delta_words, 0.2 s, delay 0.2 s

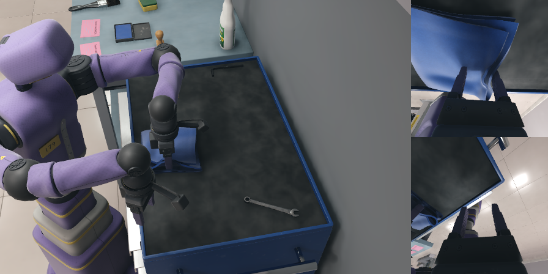R -145 804 511, 0 100 0, -33 0 -94, 44. L -110 869 718, 0 100 0, 10 0 -99, 45. Camera 906, -1 74 67, 100 1 0

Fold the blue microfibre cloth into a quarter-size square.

R down 1 near 2 tipaway 0 L left 2 up 27 near 40 tipaway 0
